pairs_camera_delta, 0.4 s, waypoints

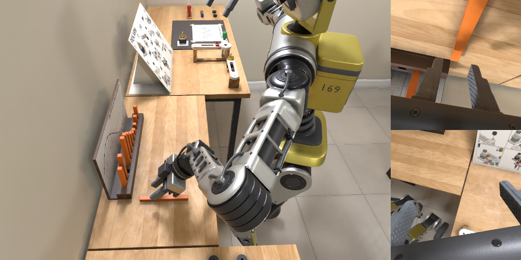R 84 -463 1054, -51 78 37, -47 -61 63, 110. L -122 183 847, -64 57 51, 3 69 -73, 34. Base. Camera 769, 0 -72 -69

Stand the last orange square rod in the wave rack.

L: position x=-4 y=+24 z=+23 | base forward=+0 left=+0 turn_left=+0.0
